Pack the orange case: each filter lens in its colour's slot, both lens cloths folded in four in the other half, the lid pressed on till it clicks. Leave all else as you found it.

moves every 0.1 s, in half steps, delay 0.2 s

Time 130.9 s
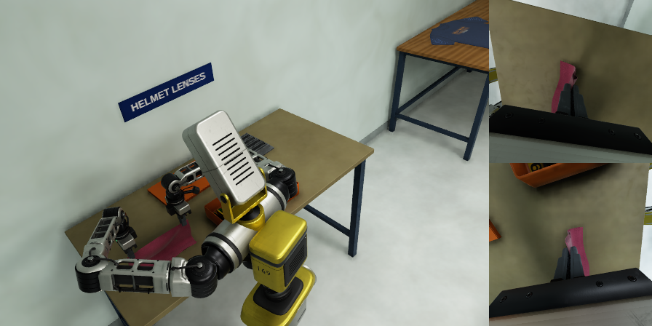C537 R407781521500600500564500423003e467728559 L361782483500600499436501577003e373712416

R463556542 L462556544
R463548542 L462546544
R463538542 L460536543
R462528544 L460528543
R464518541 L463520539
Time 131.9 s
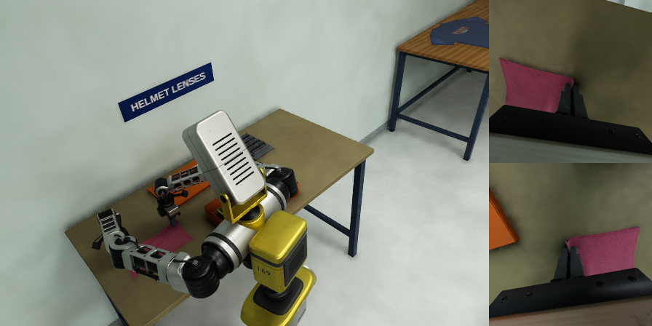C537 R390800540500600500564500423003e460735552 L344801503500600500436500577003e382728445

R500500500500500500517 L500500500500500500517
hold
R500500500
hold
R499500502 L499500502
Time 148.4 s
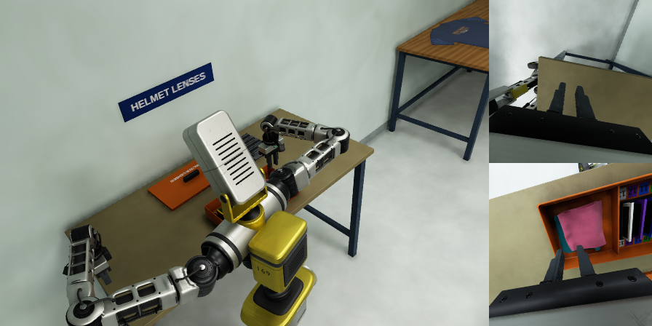C537 R506765584500600500424500435025e569714548 L356760445500600500438500578020e381707377

R502500501 L500500503 B496500458
R503500500 B495500451
B495500444
B494501437
B494501432
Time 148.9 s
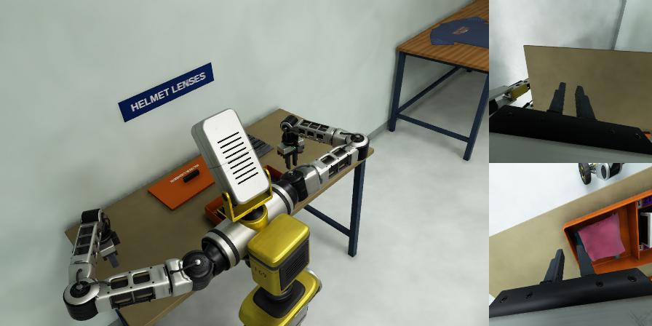C537 R531765578500600500414500448025e586714532 L360760466500600500452500588020e372707395

R501500498 L500500500 B493500428
B493500424
L502500501 B493501421
B493501419
L500500500 B492501418
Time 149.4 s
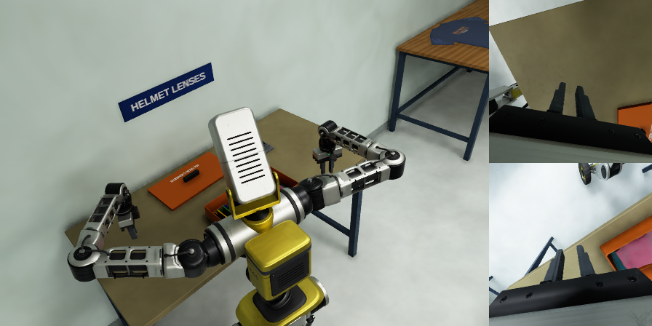C537 R568765559500600500403500474025e609714499 L372760498500600500478500597020e365707427

B492500418
B493500418
B493500420
R500500500 B493501423
B493501428
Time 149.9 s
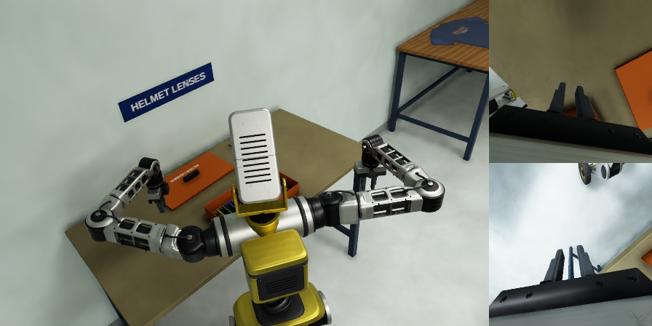C537 R601765527500600500400500505025e622714458 L397760529500600500508500600020e368707463

B494501432
B494500437
B495500443
L498500499 B495500450
R499500502 B496500458
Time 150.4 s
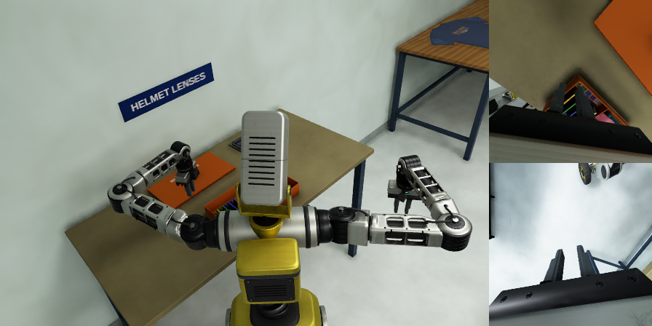C537 R620765494500600500404500529025e622714422 L422760547500600500533500594020e378707491

B497500465
R500500503 B498500473
B498500482
R499500502 L498500499 B499500492
B504500492
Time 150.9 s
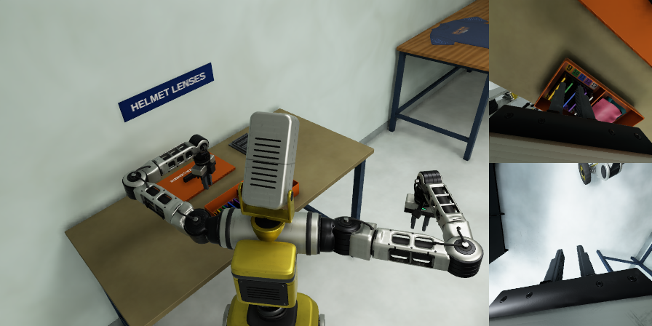C537 R626765478500600500409500541025e620714406 L436760553500600500544500590020e385707503

L497500500 B515500480
L502500504 B528499462
R503502503 B538498448
L505502504 B543498441
R501500498 B542498442
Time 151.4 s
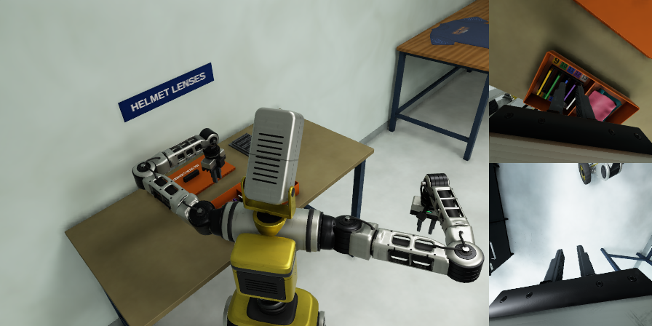C537 R632765474500600500413500550025e619714403 L451760569500600500553500585020e395707524

B536498450
B525499466
B511500484
R497498500 L494498495
hold
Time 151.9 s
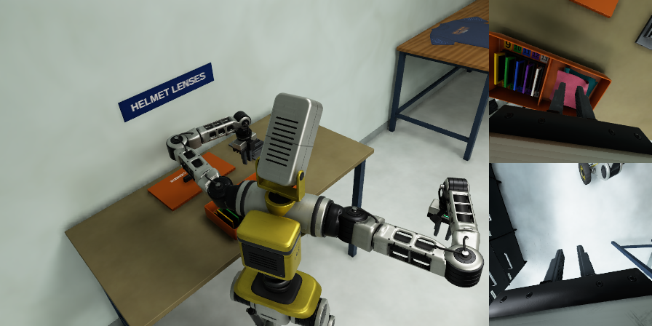C537 R642766468500600500422500563025e617714400 L477760590499600500566501575020e415707554

hold
hold
hold
L500500500
hold
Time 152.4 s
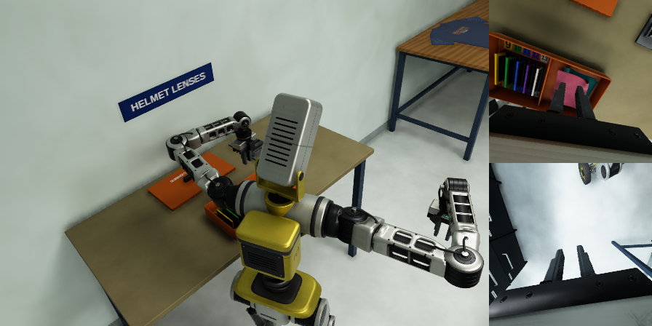C537 R641765468500600500422500563025e617714400 L476760589500600500566500576020e414707553

hold
hold
L470504512500484500524
L439508525500466500500
L417510533500454500500
L407512535500448500500
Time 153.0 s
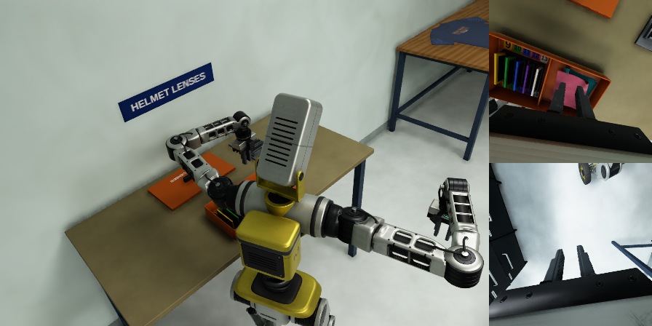C537 R641765468500600500422500563025e617714400 L472761591500600500559500581044e411709551

L404512536500446500500
L401514536500446500500
L404514536500446500500
L407512538502446501500
L409512539502446501500
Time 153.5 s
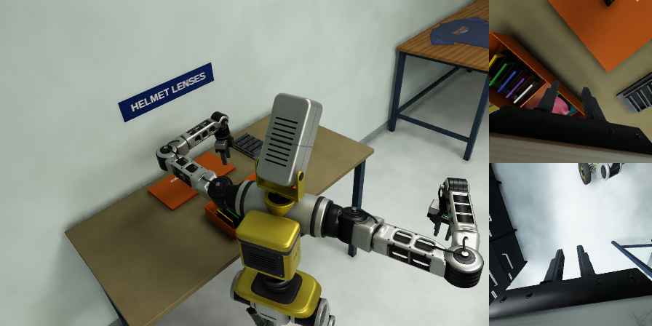C537 R641765468500600500422500563025e617714400 L447764601501600499514501599044e402714543

L407514538500446500500
L405514538500446500500
L404514536500446503500e506494505
L405516534500448503500
L412522532502452501500
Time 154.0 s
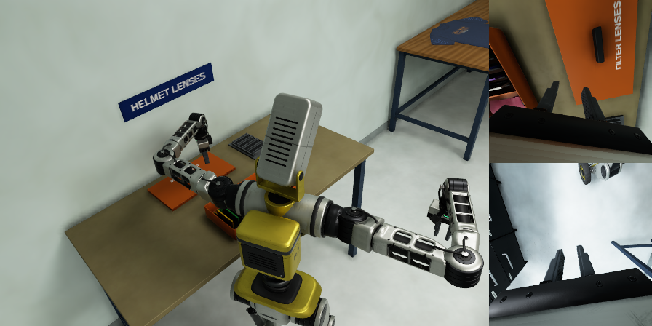C537 R641765468500600500422500563025e617714400 L421768611501600499464501593044e402714542

L429542525502460501500
L449558518502470501500
L474562513502484501500
L492556507502494501500
L499532502
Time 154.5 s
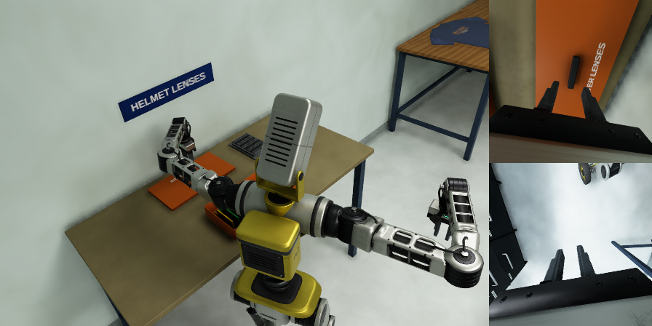C537 R641765468500600500422500563025e617714400 L402778618500600500432500573044e406716547

L500510500500500500500
hold
hold
L500500500
hold
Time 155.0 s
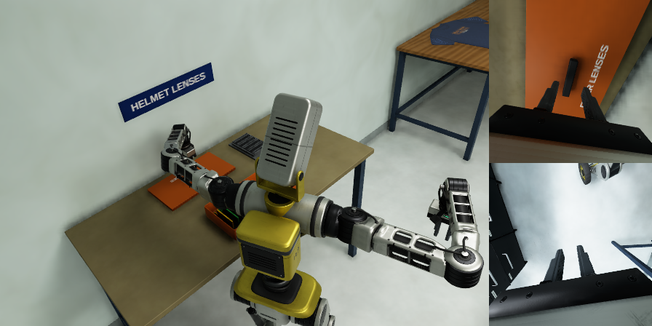C537 R641765468500600500422500563025e617714400 L402784618500600500431500572044e406717547

hold
L500518497
L501536496
L499544494
L500544497
L498542499
L499536502
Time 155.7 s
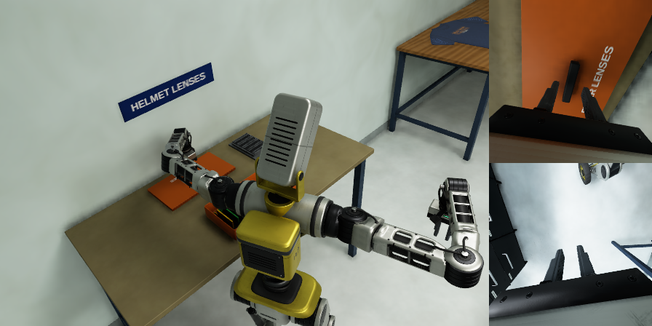C537 R641765468500600500422500563025e617714400 L402791618500600500431500572044e407720548

L499520502
hold
L500500500
hold
L500500500500500500460
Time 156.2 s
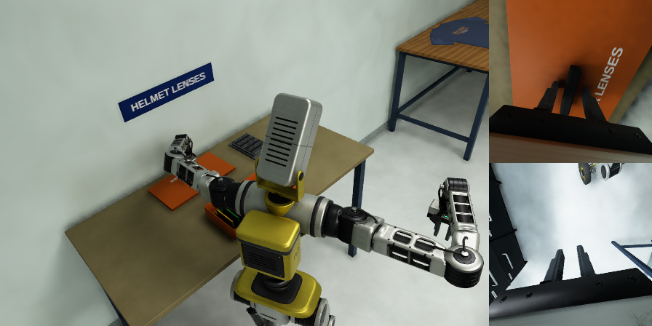C537 R641765468500600500422500563025e617714400 L401798618500600500431500573044e408722549

L500500500500500500460
L500500500500500500461
L500500500
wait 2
L500496500
L500472500
L500446500
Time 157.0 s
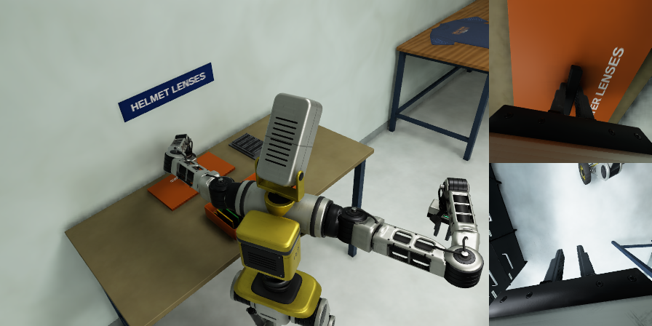C537 R641765468500600500422500563025e617714400 L401798618500600500431500573018e408722549

L500430500
L502426501
L502424501
L504426501
L519428489
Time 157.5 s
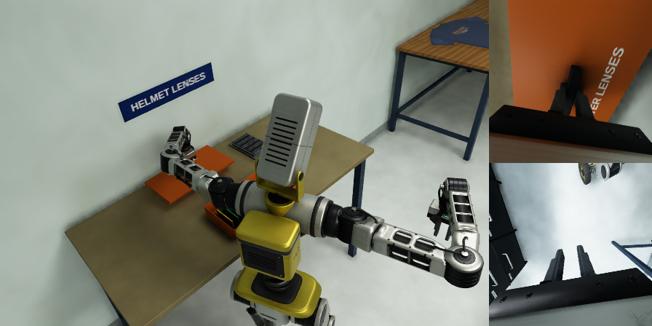C537 R641765468500600500422500563025e617714400 L401782618500600500431500573018e405717546

L537438473
L561460454
L578482442499502502500
L586494438500502503500
L588498440
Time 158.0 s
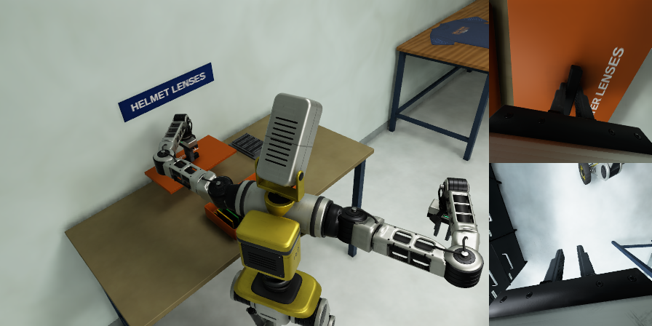C537 R641765468500600500422500563025e617714400 L411767611499600500431499572018e399716539

L588500442
L588500442498502499500
L588502440499502502500
L589502438
L590500439500502500500
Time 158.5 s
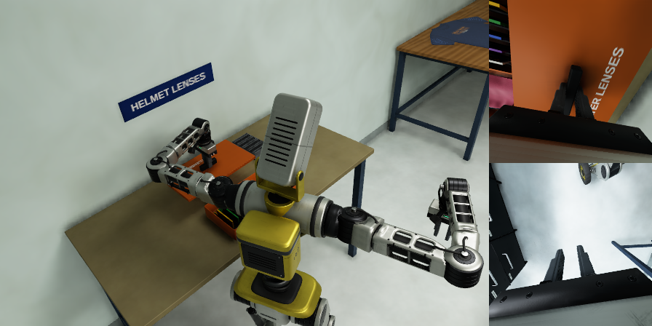C537 R641765468500600500422500563025e617714400 L434767595497600501432497573018e396717534

Re499500502 L589498441e513486519
L590498439499502502500e520482526
L592498438e529478537
L592500438499502502500
L590502439
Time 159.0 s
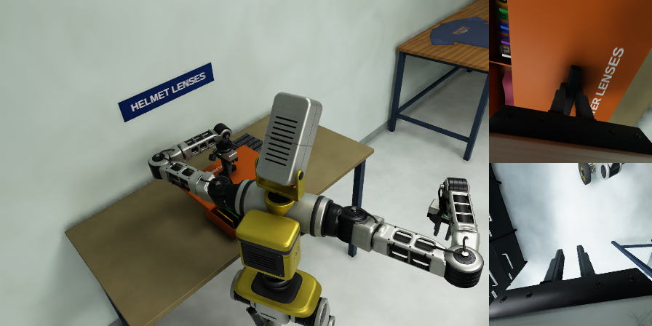C537 R641765468500600500422500563025e617715400 L458767578495600502432496574018e400714540

L584514444500502500500
L571524454
L545536470498502499500
L521542486
L507530498
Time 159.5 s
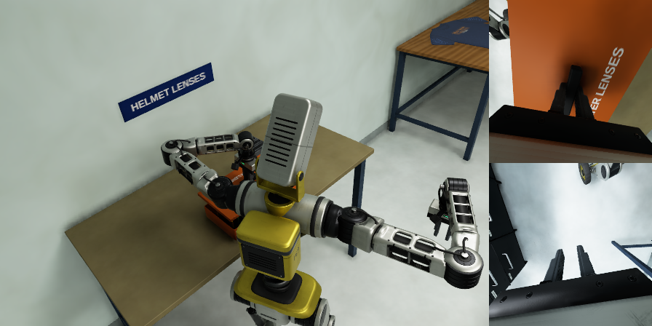C537 R641765468500600500422500563025e617715400 L479771564495600502433495574018e412710552

hold
hold
hold
hold
L500502500
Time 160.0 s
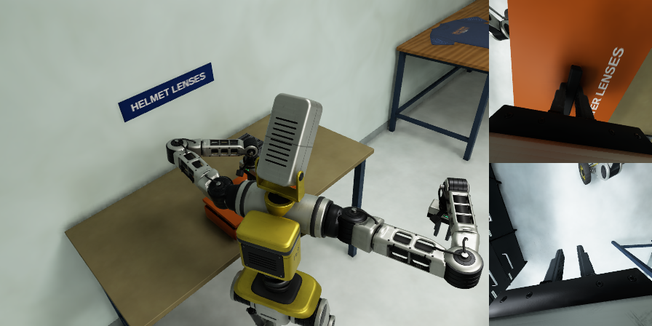C537 R641765468500600500422500563025e617715400 L481776563495600502434495575018e412711553

L500506500
L498510499
L500510500
L500510500
L500508500
L496504499
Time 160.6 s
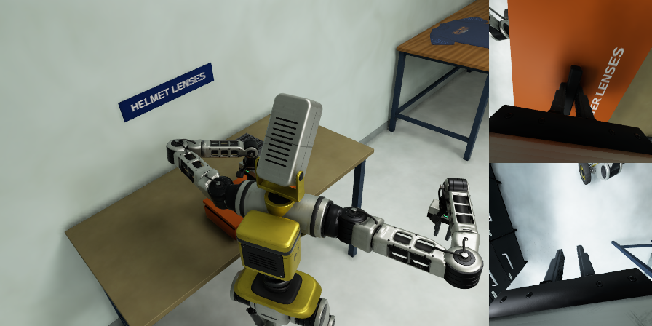C537 R641765468500600500422500563025e617715400 L480779563495600502434495575018e413712553

L490500500
L487498500
L489498501
L489498501
L487500500
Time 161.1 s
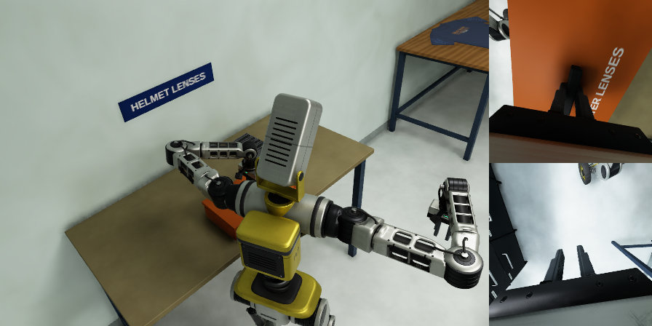C537 R641765468500600500422500563025e617715400 L479780563495600502434495575018e411713551

L488504498500498500500
L491508498498498499500
L491510498498500499500
L491510498497500497500
L491512498
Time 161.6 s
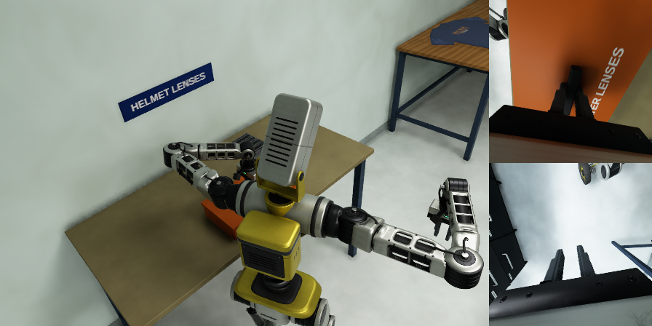C537 R641765468500600500422500563025e617715400 L478781564498600502434498575018e408714549

L493512499497500500500
L494514498
L494514498
L494516498
L494518498
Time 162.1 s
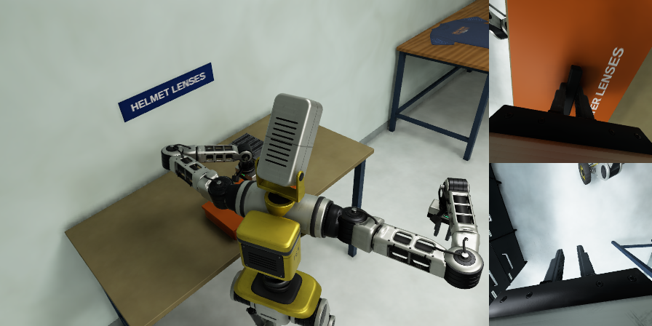C537 R641765468500600500422500563025e617715400 L478784564500600500434500575018e408715549

L495524496
L493524497
L493524497
hold
hold
L499500502500500500500
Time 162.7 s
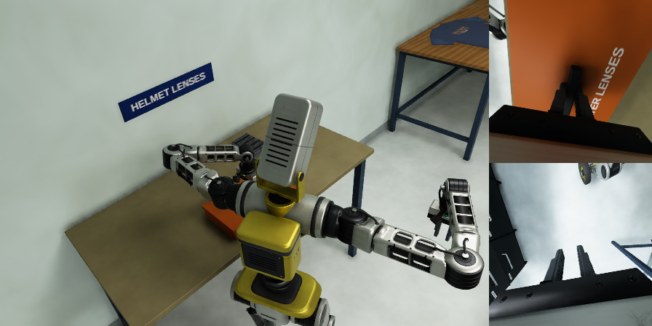C537 R641766468500600500422500563025e617715400 L478784564500600501434500575018e408715549

hold
hold
hold
L500498500
hold
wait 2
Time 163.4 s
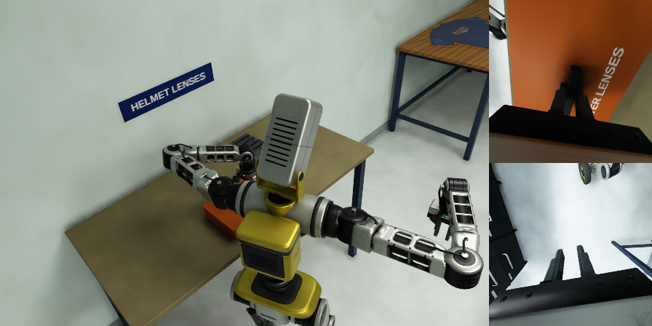C537 R641765468500600500422500563025e617715400 L478784564500600501434500575018e408715549

L500500500500500500540
L500500500500500500540
L500500500500500500537
hold
L498498499
L496490499
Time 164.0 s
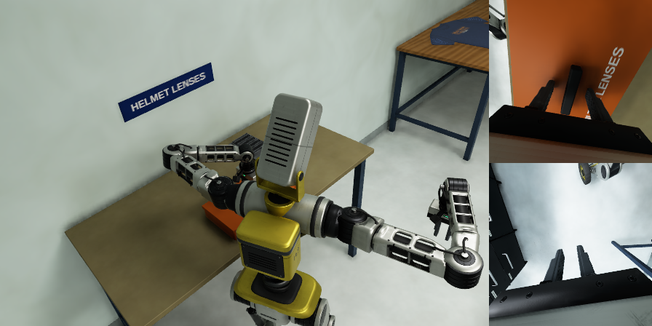C537 R641765468500600500422500563025e617715400 L478784564500600501434500575060e408715549

L494478498499498502500
L497456497
L500438497
L499430494
L500428490
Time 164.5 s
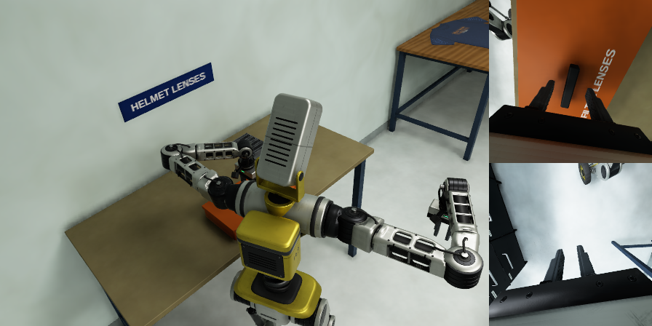C537 R641765468500600500422500563025e617715400 L477775563500600500433500574060e407714548

L505424481
L510420472
L511432470
L507450475
L504474485
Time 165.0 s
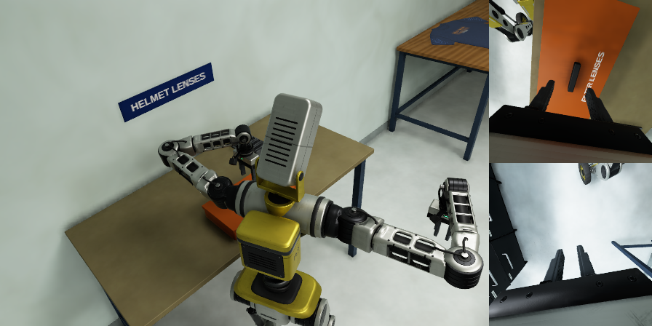C537 R641765468500600500422500563025e617715400 L478755558500600500433500574060e408709548

hold
hold
hold
hold
hold
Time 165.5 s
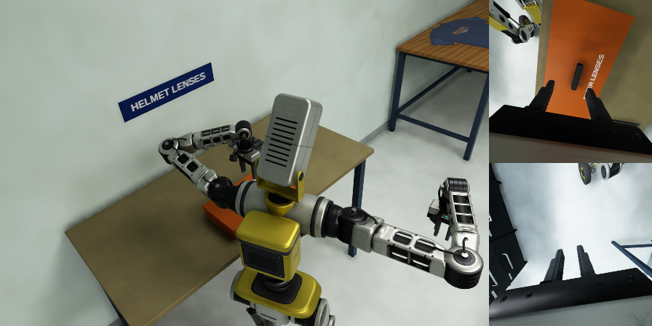C537 R641765468500600500422500563025e617715400 L479751556500600500433500574060e408707548

hold
hold
hold
hold
hold
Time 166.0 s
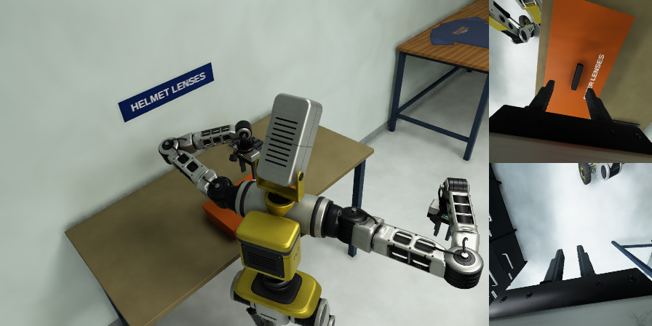C537 R641765468500600500422500563025e617715400 L479751556500600500433500574060e408707548

done
